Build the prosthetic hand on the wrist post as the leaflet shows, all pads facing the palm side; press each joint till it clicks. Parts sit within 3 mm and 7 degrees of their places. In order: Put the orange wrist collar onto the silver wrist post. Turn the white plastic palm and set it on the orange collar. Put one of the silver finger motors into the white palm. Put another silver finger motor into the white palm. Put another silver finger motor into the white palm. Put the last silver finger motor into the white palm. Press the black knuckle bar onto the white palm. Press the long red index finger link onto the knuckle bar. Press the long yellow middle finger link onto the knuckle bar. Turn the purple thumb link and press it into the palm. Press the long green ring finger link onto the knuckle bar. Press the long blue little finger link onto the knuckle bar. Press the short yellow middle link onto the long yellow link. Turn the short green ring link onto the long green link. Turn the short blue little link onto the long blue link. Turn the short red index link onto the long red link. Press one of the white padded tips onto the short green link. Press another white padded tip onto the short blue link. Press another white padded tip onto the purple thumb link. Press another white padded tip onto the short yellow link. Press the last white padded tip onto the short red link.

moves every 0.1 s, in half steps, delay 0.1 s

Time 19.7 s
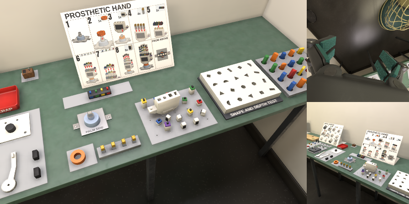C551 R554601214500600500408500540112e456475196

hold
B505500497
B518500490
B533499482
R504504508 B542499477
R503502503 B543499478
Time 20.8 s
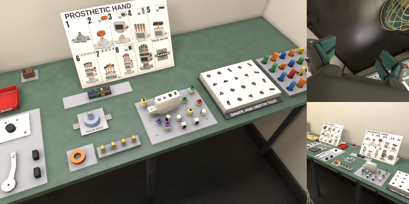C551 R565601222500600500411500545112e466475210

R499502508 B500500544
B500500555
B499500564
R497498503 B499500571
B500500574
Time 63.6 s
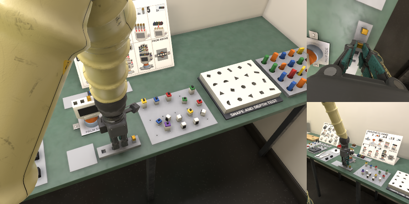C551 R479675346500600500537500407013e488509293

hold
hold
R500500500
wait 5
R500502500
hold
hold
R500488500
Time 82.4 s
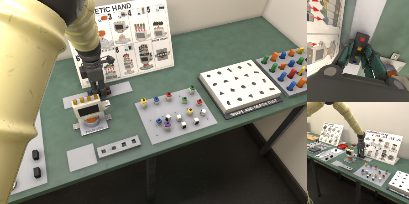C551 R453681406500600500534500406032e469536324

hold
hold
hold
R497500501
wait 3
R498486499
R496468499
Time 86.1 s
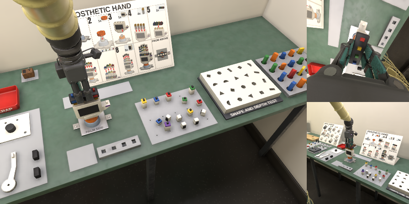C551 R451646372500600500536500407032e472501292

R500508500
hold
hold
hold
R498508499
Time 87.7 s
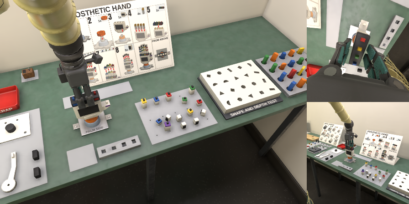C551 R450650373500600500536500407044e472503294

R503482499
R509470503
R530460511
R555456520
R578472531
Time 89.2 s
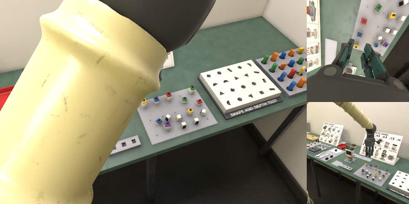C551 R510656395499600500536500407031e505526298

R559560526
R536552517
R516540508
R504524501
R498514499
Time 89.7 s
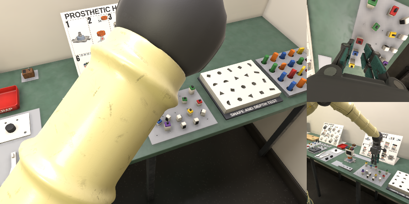C551 R520668399500600500536500407031e509537304

R498508499
R497502501
hold
hold
hold
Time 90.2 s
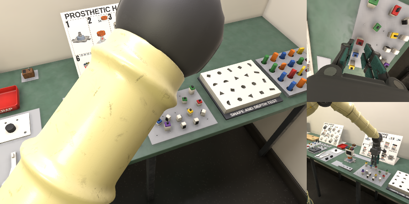C551 R520669399500600500536500407031e509537304

hold
R498506499
R499514497
R499524497
R499528497
R501526498
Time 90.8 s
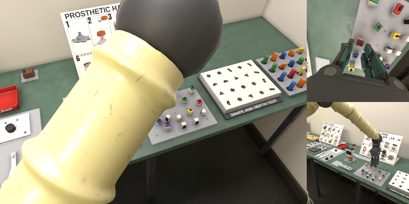C551 R520673399500600500536500407031e509540306

R501522498
R501514498
R498508499
hold
hold
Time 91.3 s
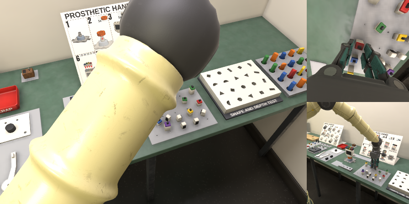C551 R520678398500600500536500407031e509542307

R498498499500500500481
hold
hold
hold
hold
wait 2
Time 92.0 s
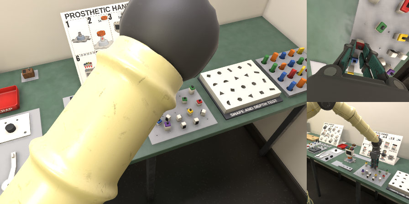C551 R520678398500600500536500407020e509542307

hold
R498484499
R496468499
R481442493
R463426484
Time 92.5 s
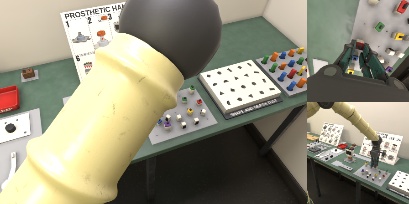C551 R518672398500600500536500407020e509537304

R444420478
R429426472
R417434470
R412442468
R409448465
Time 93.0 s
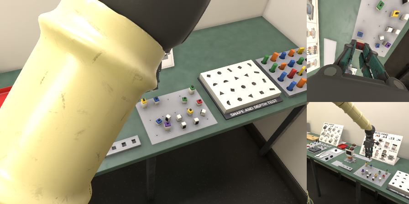C551 R499653391500600501536501407020e500519296

R409450465
R407452464
R407454464
R405456463
R404460465
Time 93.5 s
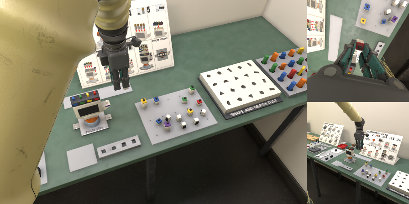C551 R475640381500600501536501407020e487505289

R412466468
R421476471
R442490479
R461500486
R477506494
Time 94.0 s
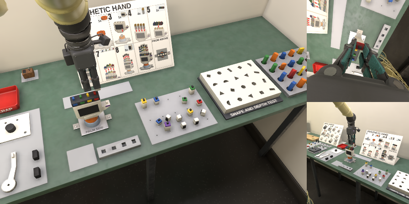C551 R456635374500600500536500407020e477498286

R489510496
hold
hold
hold
hold
hold
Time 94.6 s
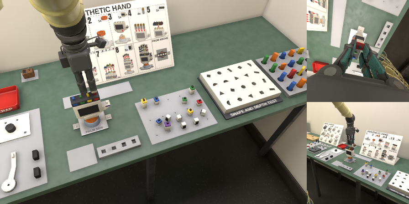C551 R455637374500600500536500407020e476498287

hold
R500504500
R500508500
R500510500
R500508500
R500508500
R498508499
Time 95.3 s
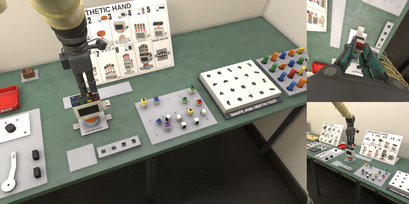C551 R455639374500600500536500407020e476499288

R498506499
hold
hold
R500504500
R498510499
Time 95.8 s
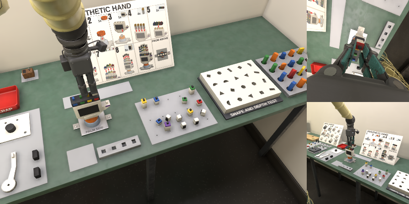C551 R455640374500600500536500407020e476500289

R498510499
R498510499
hold
R498512499
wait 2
R498508499500500500514
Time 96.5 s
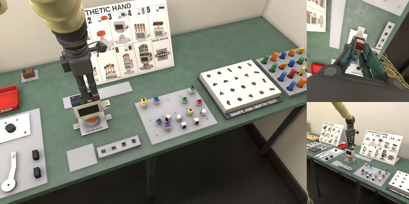C551 R455641374500600500536500407020e476500289

R498504499500500500511
hold
R500494500
R503484499
R504470499
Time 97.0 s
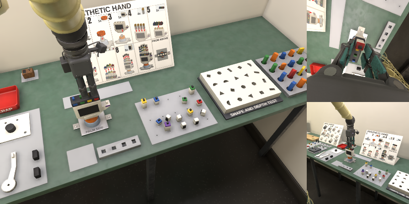C551 R455640374500600500536500407031e476500289

R515450505
R528442510
R549462518
R569492527e533516502
R581524534e539532521
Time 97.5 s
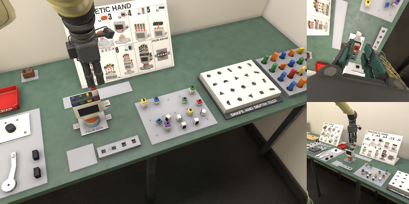C551 R466630378500600501536501407031e482499284

R585544535e544544531
R586558531500498500500e545550535
R581568529e541554538
R571578528
R559586524
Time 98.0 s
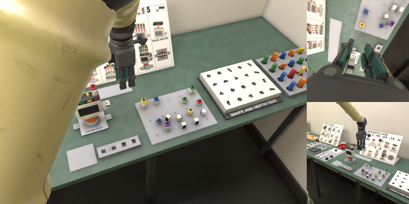C551 R488647386499600500537500407031e494513293

R543588516
R528582510
R513564505
R503544503
R499526502
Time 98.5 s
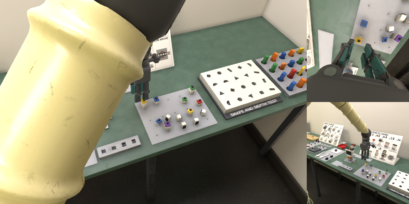C551 R495666389500600500537500407031e498524302

R498514499
R498506499
hold
hold
hold
R498498499
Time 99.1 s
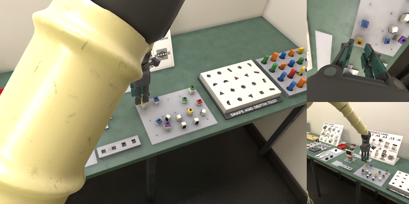C551 R495668389500600500537500407031e498526303

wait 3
R500504500
R501512498
R501524498
R500530500
R500528500
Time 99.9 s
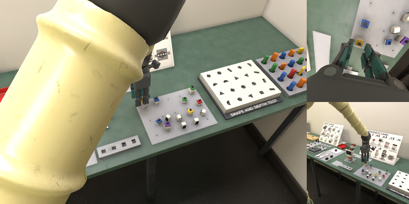C551 R495673389500600500537500407031e498528305

R498522499
R498514499
R498508499
hold
R498500499
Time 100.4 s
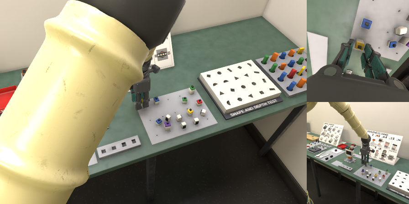C551 R495676389500600500537500407031e498530307

R498498499500500500481
hold
hold
hold
R501500498
hold
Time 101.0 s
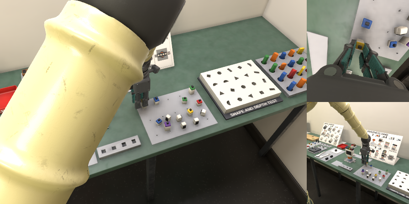C551 R495676389500600500537500407020e498530307

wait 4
R499500502
hold
hold
R498500499
R496500501
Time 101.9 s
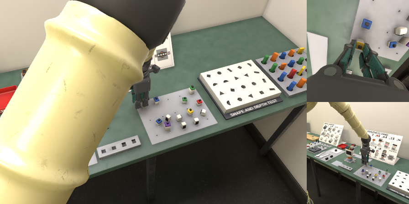C551 R495676389500600500537500407020e498530307

R497498501
R498486499
R500468500
R498436499
R494410498
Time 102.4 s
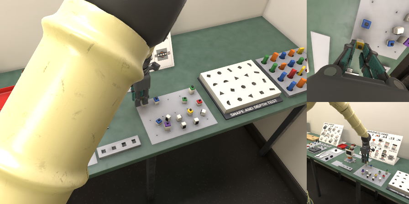C551 R495670389500600500537500407020e498527304

R485396495
R474396489
R456404482
R437414475
R424424470
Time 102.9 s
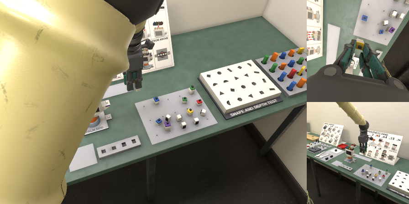C551 R486644386500600501537501407020e493511291

R416430467498502499500
R414434467
R414436467
R414436469
R418442468
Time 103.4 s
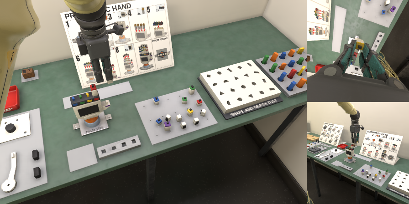C551 R464626377501600500536500407020e481497281

R427466472
R437498479
R460536488
R479560494
R492560497
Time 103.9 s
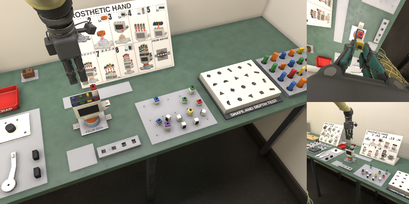C551 R450628372500600500536500407020e474494282

R498544499
R498526499
R498516499
hold
R500502500
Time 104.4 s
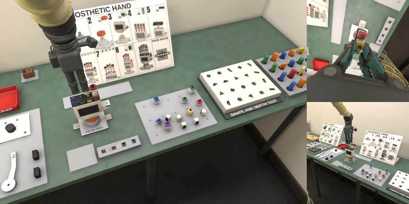C551 R450635372500600500536500407020e473497286

hold
hold
R501498498
hold
hold
hold
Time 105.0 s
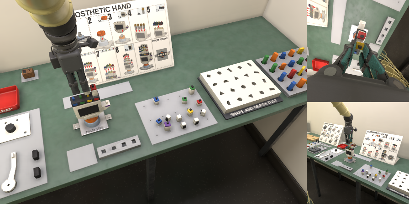C551 R450635372500600500536500407020e473497286

R498504499
R498508499
R500510500
R500508500
R500508500
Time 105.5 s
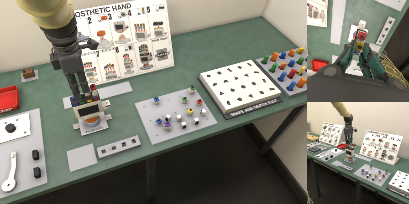C551 R450637372500600500536500407020e473497287

R498508499
R498508499
hold
hold
hold
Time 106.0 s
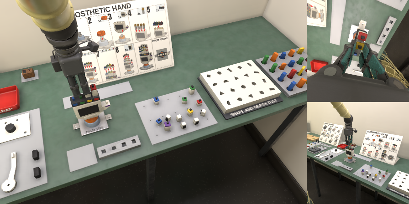C551 R450639372500600500536500407020e473498288

R500504500
R500510500
R498512499
R500512500
hold
R498512499
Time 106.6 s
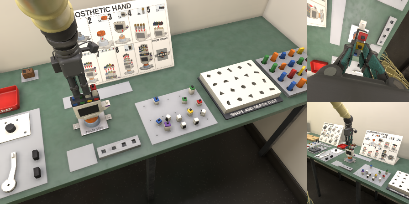C551 R450639372500600500536500407020e473498288

hold
hold
R500508500500500500514e494502504
R500504500499500502511e495500502
Re499500502
R500494500500500500500
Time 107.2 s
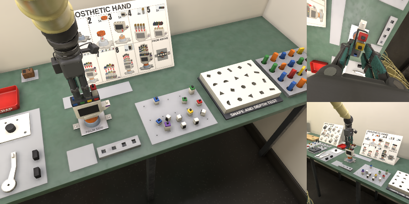C551 R450640372500600500536500407031e472498289

R501484498
R505470498
R518452496
R537442492500502500500
R564456489500506500500
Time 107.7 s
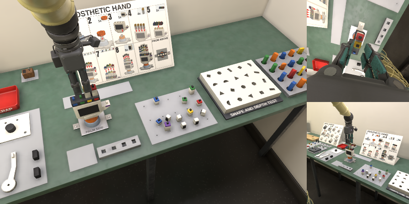C551 R454631371500600500536500407031e475494282

R588480487500514500500
R603506486500536500500
R607522486500560500500
R604534482498578499500
R604540484499584497500
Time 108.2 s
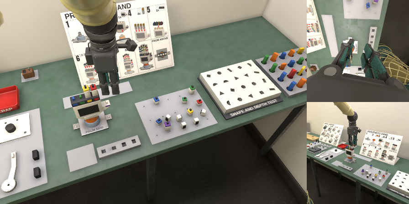C551 R480633367499600500495500400031e482494277

R604542484499586497500
R601544486501586498500
R597550484501588498500
R592558487501586498500
R585568488501586498500
